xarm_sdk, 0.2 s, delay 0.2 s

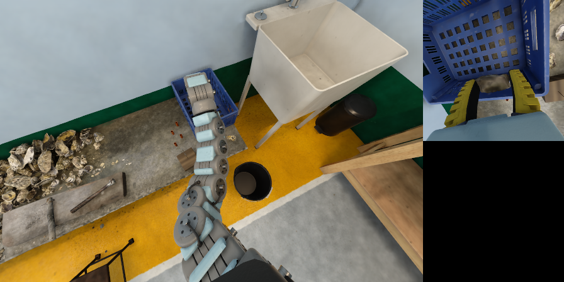R 746 -154 206, 16 -4 -99, -99 -4 -16, 61. Base. Camera 271 -23 902, 33 -15 -93, -41 -91 0
arm.set_servo_cartesian([745.6, -154.4, 205.9, -170.7, -2.8, -88.0])
arm.set_gripper_position(560)
base.move(0.0, 0.0, 0.0)

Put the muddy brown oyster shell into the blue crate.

arm.set_servo_cartesian([745.0, -153.6, 205.6, -170.7, -2.9, -88.0])
arm.set_gripper_position(509)
base.move(1.1, -37.3, 0.0)
